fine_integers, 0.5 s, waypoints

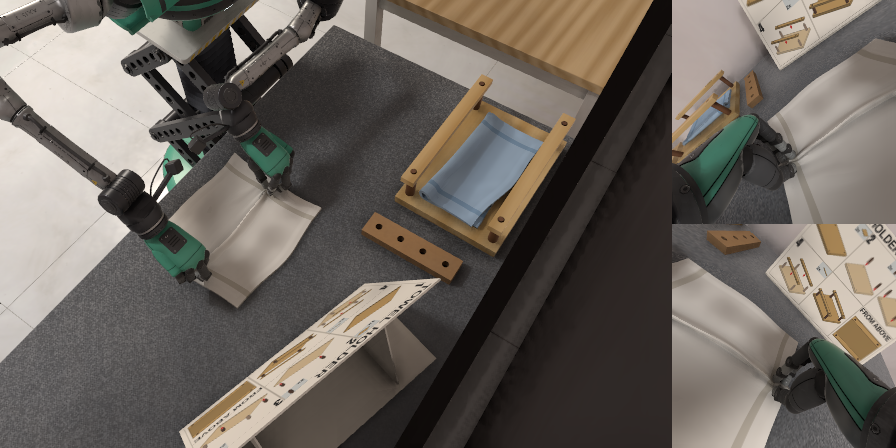R 401 -492 16, 2 0 -100, 100 0 2, 3, tips 15 30 124, 23 46 124, 6 50 124, -10 43 56, -22 42 51. L 403 -261 17, 3 0 -100, -100 0 -3, 3, tips 16 -29 124, 23 -46 124, 6 -48 124, -10 -41 58, -21 -40 52. Base. Camera 924 -774 1077, -30 42 -86, 82 57 0
40124,-49192,1633,22175,22102,243,332,1535,3004,12392,2322,4635,12433,629,5038,12376,-987,4259,5605,-2196,4210,5110,40318,-26137,1679,-22025,22126,-329,336,1583,-2877,12407,2345,-4617,12433,605,-4810,12358,-954,-4074,5771,-2136,-4032,5240,0,0,0

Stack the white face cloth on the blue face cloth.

40196,-49346,1972,22161,22117,251,0,1630,3883,12177,2164,4167,12233,623,4776,12272,-995,4284,5581,-2127,4141,5165,40492,-26098,2228,-22014,22117,-328,0,1576,-3817,12179,2198,-4202,12314,583,-4600,12246,-1014,-4327,5566,-2112,-4049,5164,7,-69,2
